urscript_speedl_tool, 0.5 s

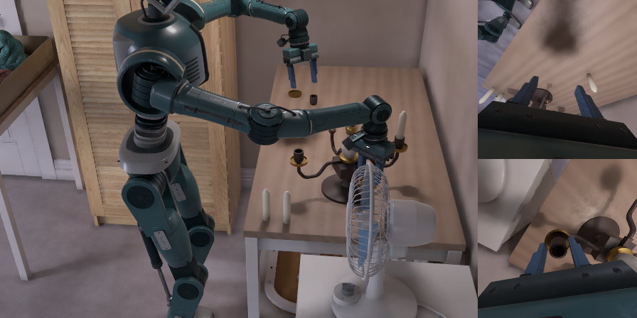R 329 962 1382, 0 100 0, -67 0 74, 42. L 188 897 1855, 12 97 -23, 88 0 47, 72. Base. Camera 1940, -2 54 84, 100 3 0

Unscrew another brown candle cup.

speedl(in_tool([0.000, 0.000, 0.000, 0.00, 0.00, -0.01]), a=5) # right
rq_move(185) # right
speedl(in_tool([0.000, 0.000, 0.000, 0.00, 0.00, 0.00]), a=5) # left
rq_move(88) # left
set_base([0.000, 0.000, 0.000])
